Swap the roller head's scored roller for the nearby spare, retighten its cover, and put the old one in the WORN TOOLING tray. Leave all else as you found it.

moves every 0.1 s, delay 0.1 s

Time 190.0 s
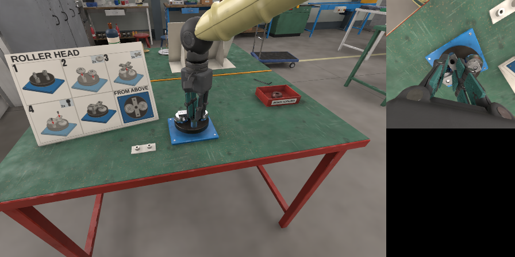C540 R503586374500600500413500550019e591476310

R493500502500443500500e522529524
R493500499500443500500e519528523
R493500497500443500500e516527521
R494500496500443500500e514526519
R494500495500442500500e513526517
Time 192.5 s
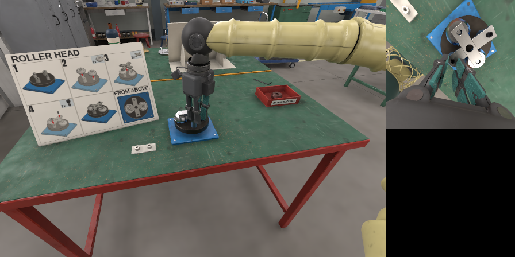C540 R505586369500600500568500573019e621531339

R500500500
hold
hold
R499500499500508499500
R496500498500527499500e496492499
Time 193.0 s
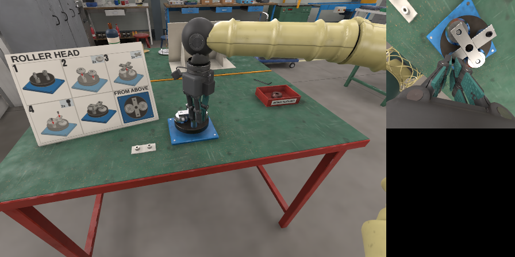C540 R504586369500600500570500572008e621531339

R494500497500543500500e494487497
R493500498500550500500e493483496
R492500499500552500500e492481495
R492500500500552500500e492482495
R492501501501552500500e491482495
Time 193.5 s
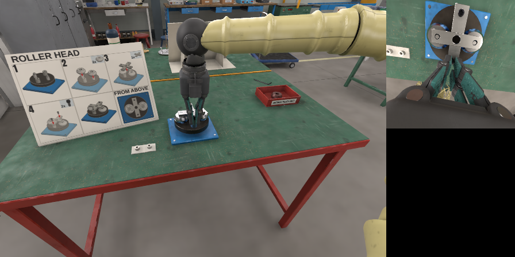C540 R502586368500600499600500496008e618523338

R493501503501553500500e491481494
R493500504500554501500e490480493
R494500505500554501500e490479492
R496500506501554500500e490479492
R497500506501554499500e490480491
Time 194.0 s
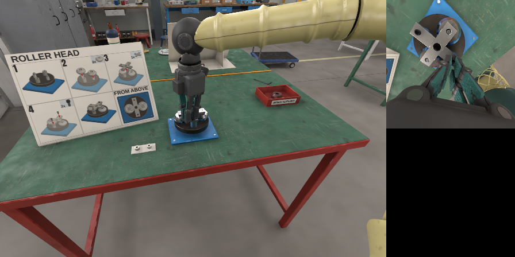C540 R498586369500600499549500413008e612512334

R498500507500555500500e489478490
R500500507500555500500e489477488
R501501506501555499500e489477487
R503501505501556499500e488477486
R504501505500557500500e488475484
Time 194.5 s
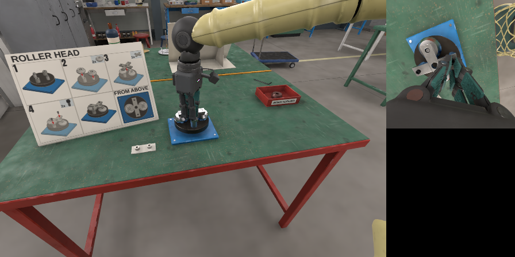C540 R499586373500600500448500414008e607501328

R505501504500557500500e487474483
R506501503500557499500e486474481
R507501502500557499500e483473480
R507501500500557499500e482472478
R507501499500558499500e478471476
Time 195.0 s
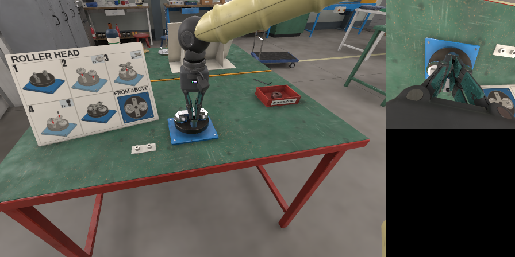C540 R502586375499600500400499507008e600487319

R506500497500557499500e474471474
R504500496500557499500e470470473
R503500494500556499500e466470472
R502500495500549499500e468475475
R500500497500526499500e480487487
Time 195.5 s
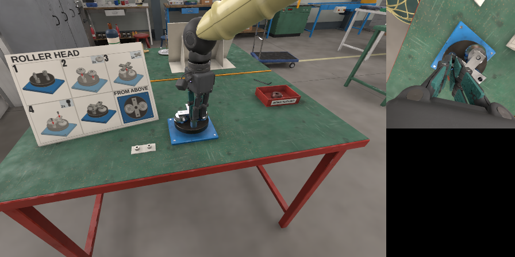C540 R505586373499600500458500591008e586471305

R499500500500507499500
hold
hold
R499501500500499500514
R499501500500499500511
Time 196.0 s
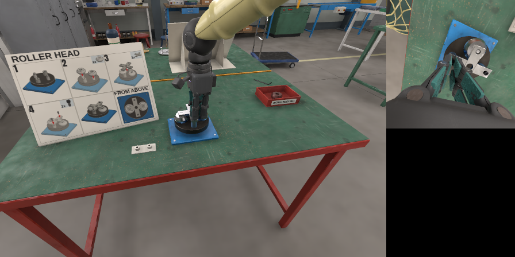C540 R505586372500600500472500596008e581468301

hold
hold
R498499501500491500500
R497499503500468500500e521516517
R496500505500450500500
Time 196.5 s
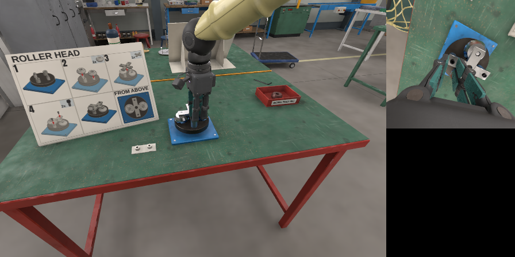C540 R505586373500600500460500592019e582468302

R496501506500444500500e532530529
R494500504500442500500e530532529
R493500503500442500500e525531527
R492501501500443500500e520529524
R492500499500443500500e517528522
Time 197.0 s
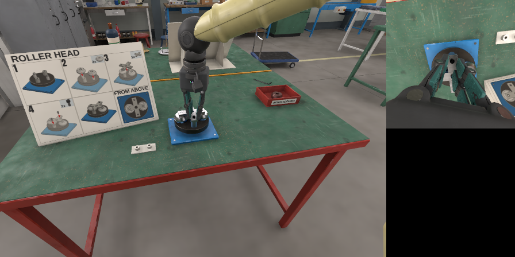C540 R502586375500600500400500509019e597484316

R493500498500443500500e515527520
R494500496500443500500e514525519
R495500495500442500500e513525517
R496500494500443500500e512525515
R497500494499443500500e511524514
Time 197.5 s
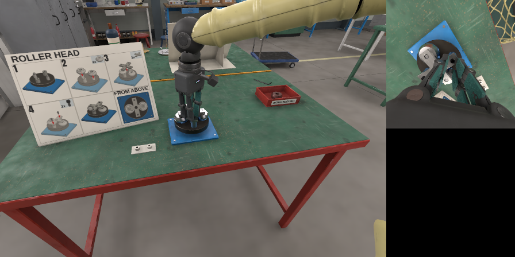C540 R499586373500600501446501416019e605498327

R498500493499444500500e510522513
R499500493500445500500e510522512
R501501493500446500500e511522510
R503500493500446500500e511521508
R504500494500446500500e511521507
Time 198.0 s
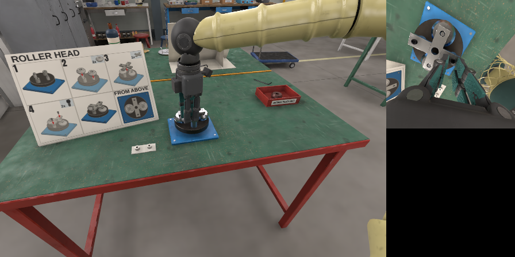C540 R499586369500600500547500411019e611510333

R505500495500448500500e511520507
R505501497500448500500e510520507
R506500498500448500500e509519506
R507500499499448500500e509519505
R507500500500448500500e508519505
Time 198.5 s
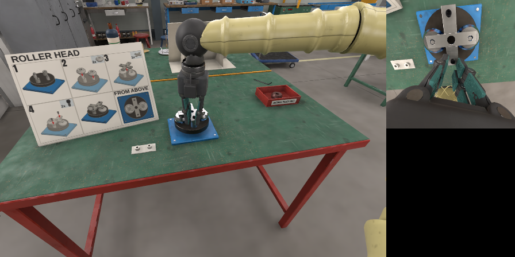C540 R502586368500600500600500491019e617521337

R506500502500449500500e507518505
R505500503500449499500e505517505
R504500503500455499500e504515505
R502500501500475500500
hold
